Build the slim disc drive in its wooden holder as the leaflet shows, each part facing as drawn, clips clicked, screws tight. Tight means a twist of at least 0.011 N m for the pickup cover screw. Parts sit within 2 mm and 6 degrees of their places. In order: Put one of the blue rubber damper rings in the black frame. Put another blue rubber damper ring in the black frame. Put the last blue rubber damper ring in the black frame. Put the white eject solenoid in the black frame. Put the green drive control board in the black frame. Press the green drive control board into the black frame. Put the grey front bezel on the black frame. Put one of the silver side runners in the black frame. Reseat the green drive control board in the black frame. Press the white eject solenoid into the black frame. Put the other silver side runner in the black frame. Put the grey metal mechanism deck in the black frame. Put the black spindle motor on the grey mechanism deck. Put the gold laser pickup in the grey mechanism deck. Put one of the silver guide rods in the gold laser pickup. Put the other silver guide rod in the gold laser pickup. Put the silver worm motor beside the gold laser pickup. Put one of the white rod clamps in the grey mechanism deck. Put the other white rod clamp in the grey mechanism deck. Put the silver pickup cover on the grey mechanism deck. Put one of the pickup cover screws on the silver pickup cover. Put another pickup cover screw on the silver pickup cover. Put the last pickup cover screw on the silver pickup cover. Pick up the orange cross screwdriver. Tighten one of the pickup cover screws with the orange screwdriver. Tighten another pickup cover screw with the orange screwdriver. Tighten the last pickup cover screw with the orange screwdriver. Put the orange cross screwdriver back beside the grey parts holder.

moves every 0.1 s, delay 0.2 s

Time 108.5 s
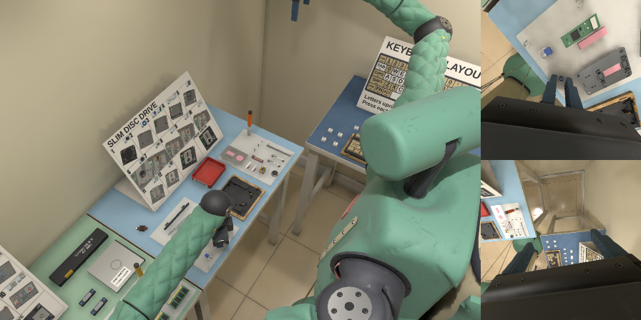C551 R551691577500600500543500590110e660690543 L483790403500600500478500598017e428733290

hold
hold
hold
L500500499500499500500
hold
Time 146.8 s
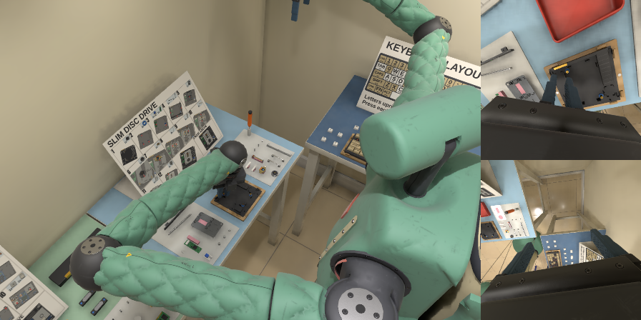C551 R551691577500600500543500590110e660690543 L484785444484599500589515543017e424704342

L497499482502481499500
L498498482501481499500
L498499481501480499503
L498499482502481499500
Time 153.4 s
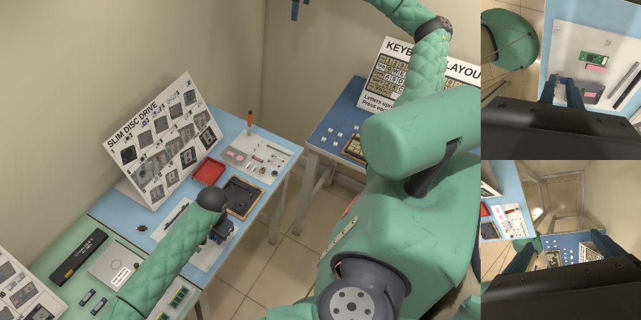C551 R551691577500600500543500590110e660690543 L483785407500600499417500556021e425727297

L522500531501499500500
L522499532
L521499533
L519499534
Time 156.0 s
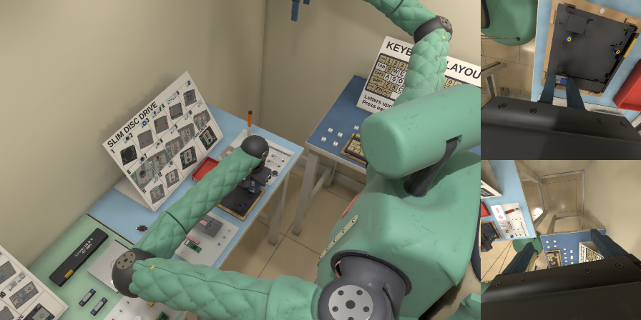C551 R551691577500600500543500590110e660690543 L510790455500600500416500554021e436738353

hold
hold
hold
L500498499
hold
L500498499500500500505
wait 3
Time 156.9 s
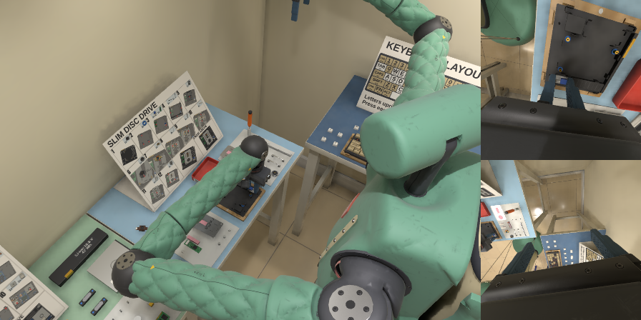C551 R551691577500600500543500590110e660690543 L510790455500600500416500554026e436738353

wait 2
L501497499
L500496499500500500497
L500495500
L500496500
L500497500501500500497
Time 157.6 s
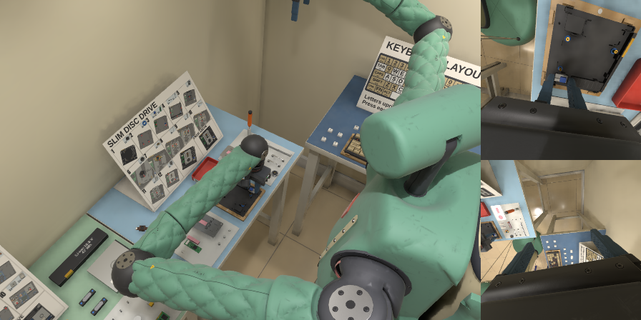C551 R551691577500600500543500590110e660690543 L510789455500600499416500554023e436737353

L499498499
L499499499500500500497
L500500500
L500501500500500500497
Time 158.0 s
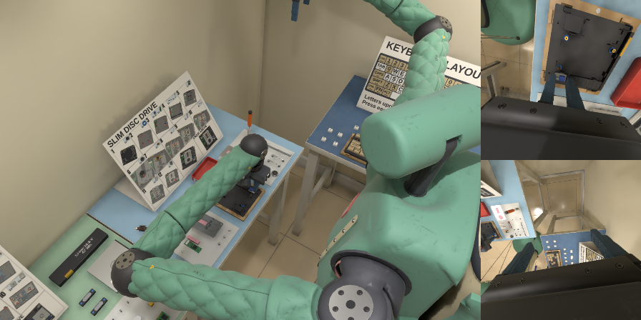C551 R551691577500600500543500590110e660690543 L510788455500600500416500554017e436737353

L500501499
L500501499500500500497
L501502499
L501502499500500500497
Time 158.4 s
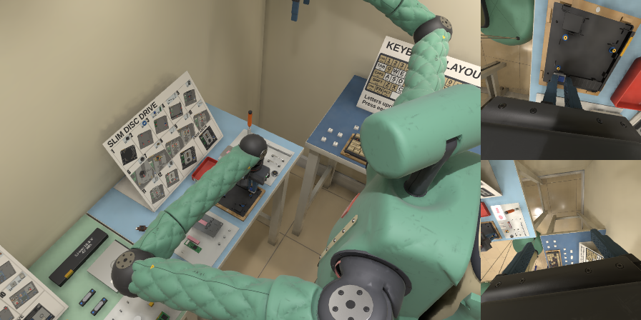C551 R551691577500600500543500590110e660690543 L509789456500600500416500554011e436737353

L501502499
L501503499500500500497
hold
L501503499500500500506
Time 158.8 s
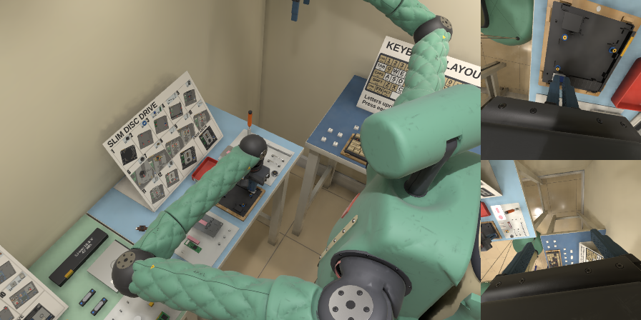C551 R551691577500600500543500590110e660690543 L509790456500600500416500554000e436737353

hold
hold
hold
hold
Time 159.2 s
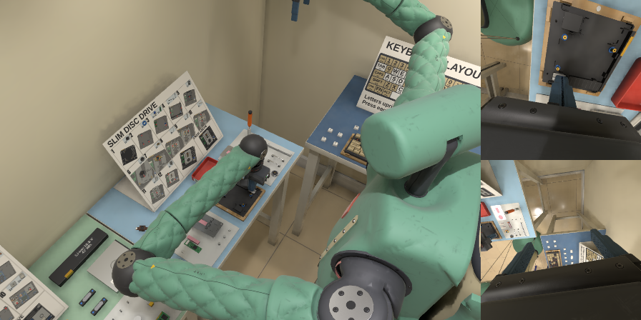C551 R551691577500600500543500590110e660690543 L509790456500600499416500554001e436737354

L501501499
L501499498
L501495498
L500490497501500500505
L495487493
L489488487
L482492481
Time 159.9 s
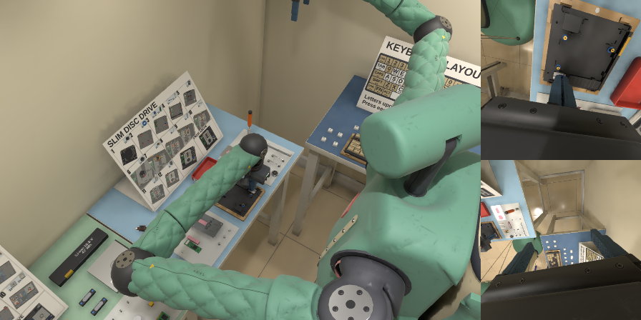C551 R551691577500600500543500590110e660690543 L509787455500600500416500554004e435736352

L477494476500500500504
L472496472
L469497468500500500503
L468499467
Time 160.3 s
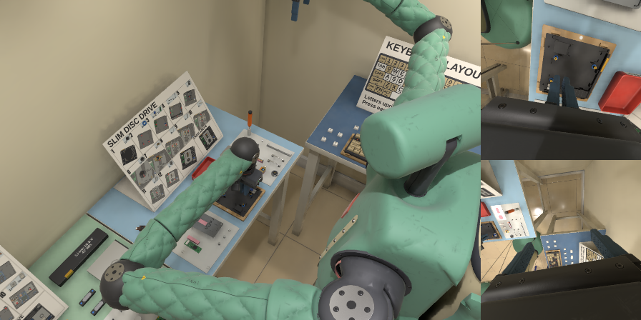C551 R551691577500600500543500590110e660690543 L499785445500600500416500554006e430733340

L467499466
L467499467
L468499468500500500503
L469498467
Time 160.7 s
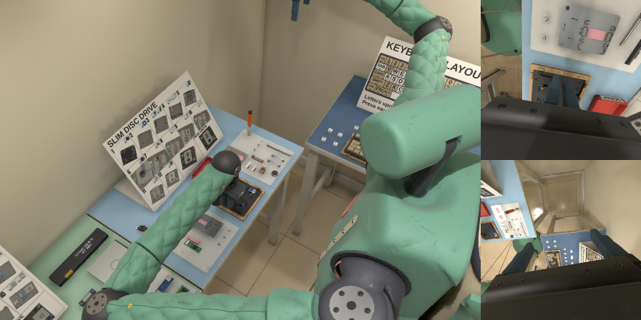C551 R551691577500600500543500590110e660690543 L486785432500600500416500554008e426730321

L470497468
L468498467
L467500468499501500503
L468501470
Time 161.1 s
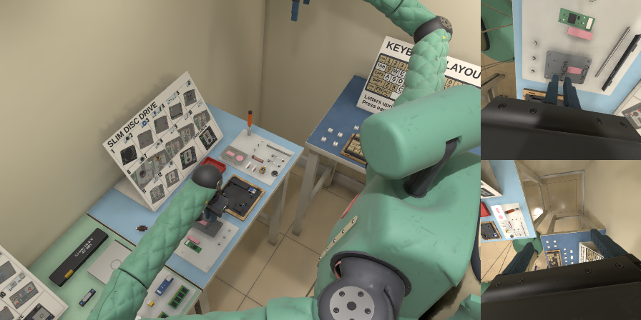C551 R551691577500600500543500590110e660690543 L473784419500600501416500554011e425727301

L471502472500500501500e501491468
L477504476
L483506482500500500500
L489508488
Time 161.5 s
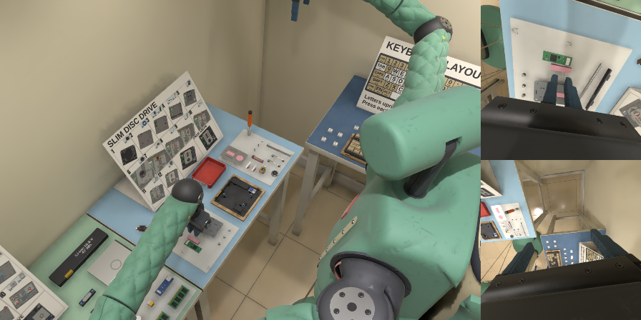C551 R551691577500600500543500590110e660690543 L461786407500600500416500554014e425723286

L494510493
L498509497
L499506499
L500503499
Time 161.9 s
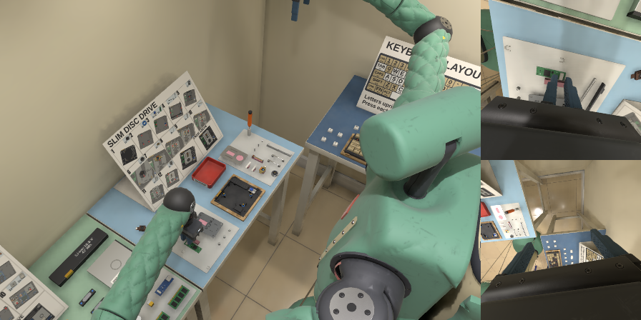C551 R551691577500600500543500590110e660690543 L457790404500600500416500554014e426724282

hold
L501500498
hold
hold
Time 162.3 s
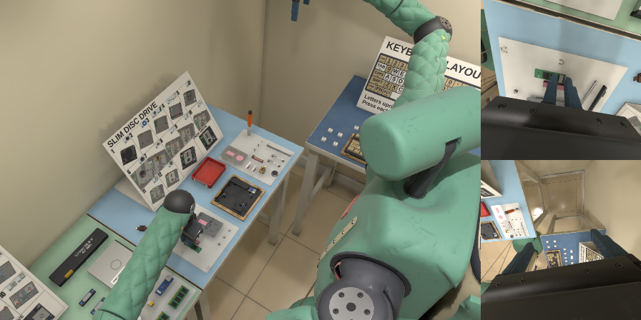C551 R551691577500600500543500590110e660690543 L457791404500600500416500554014e427725282

hold
L500500500
hold
L500501499
L500502499
L501503499
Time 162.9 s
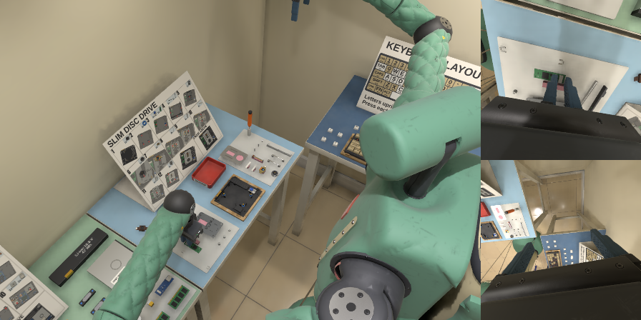C551 R551691577500600500543500590110e660690543 L457792404500600500416500554014e427725282

hold
hold
L500499499
hold
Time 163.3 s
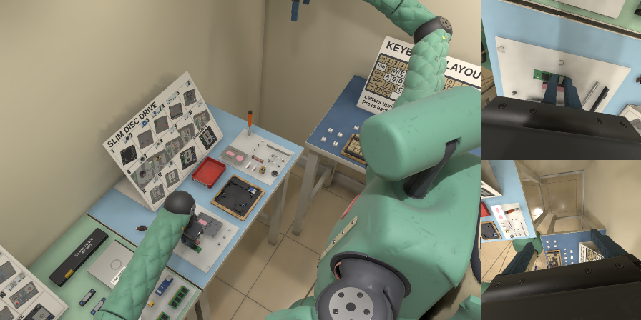C551 R551691577500600500543500590110e660690543 L457793404500600500416500554014e427726282

hold
L501499499500500500497
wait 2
L500499499500500500497
hold
L500499499500500500497
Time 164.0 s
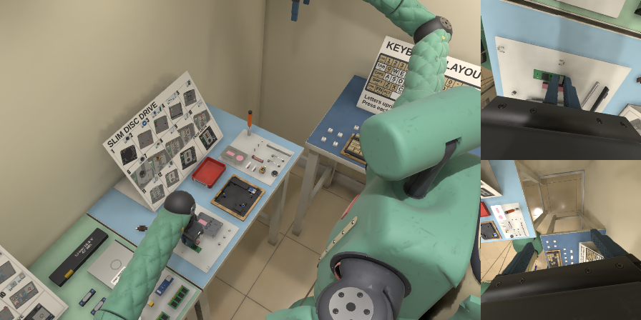C551 R551691577500600500543500590110e660690543 L457793404500600500416500554007e427726282

hold
hold
L501499499501500500508
hold
hold
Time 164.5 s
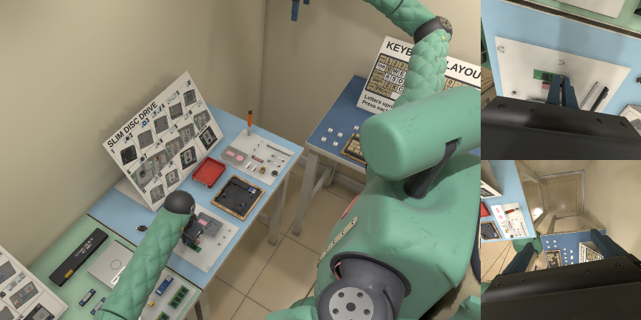C551 R551691577500600500543500590110e660690543 L457793404500600500416500554006e427726282

hold
L500499499
hold
hold
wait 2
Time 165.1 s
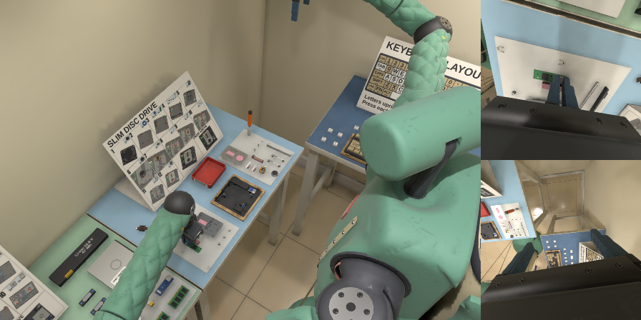C551 R551691577500600500543500590110e660690543 L457793404500600500416500554006e427726282

hold
L500498499
L501496499
L501493499
L501491499
L503488503
L507487508
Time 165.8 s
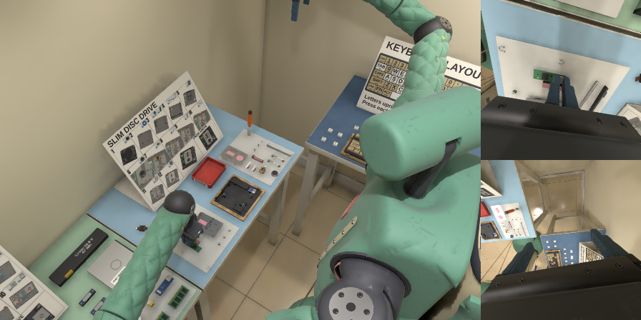C551 R551691577500600500543500590110e660690543 L457791404500600500416500554006e427725282

L512488516
L514492521
L517495526
L520496529
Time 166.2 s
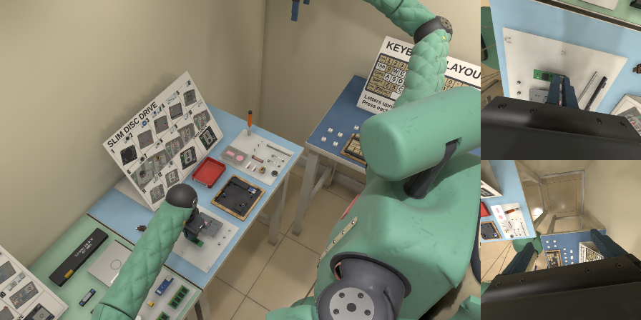C551 R551691577500600500543500590110e660690543 L460787409500600500416500554006e425725290

L522498531e498505544
L522499531
L521499530
L521498530
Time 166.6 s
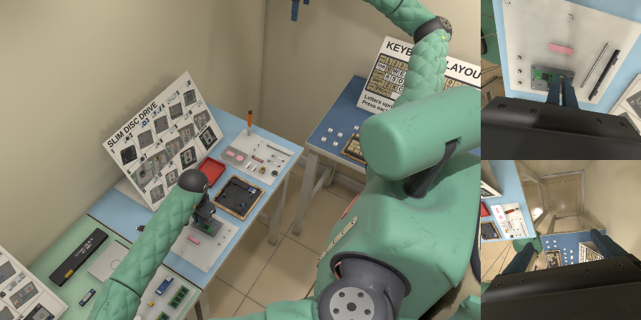C551 R551691577500600500543500590110e660690543 L468786422500600500416500554006e424727306

L521499530501499500500
L521499529
L520500526
L517499522
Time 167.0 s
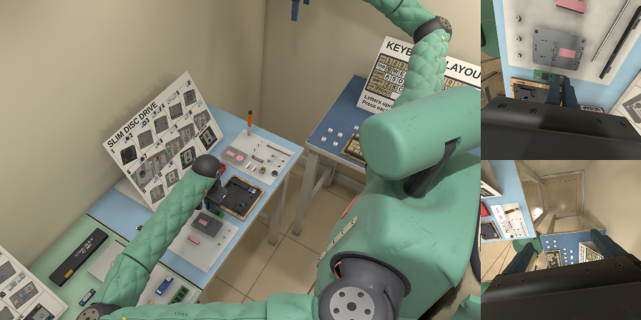C551 R551691577500600500543500590110e660690543 L477786435500600500415500553006e426729322

L512501515500500500500
L508502509
L504503504
L501503501
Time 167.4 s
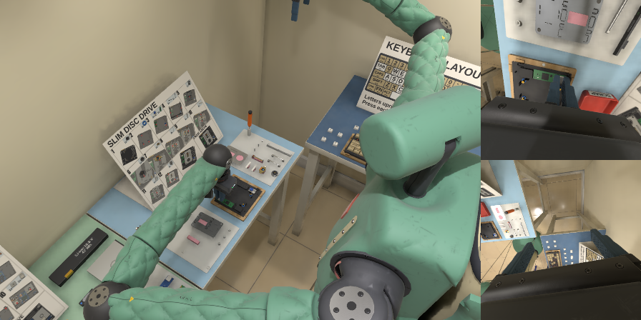C551 R551691577500600500543500590110e660690543 L483787444500600500415500553006e427731331

L500502499
hold
hold
hold
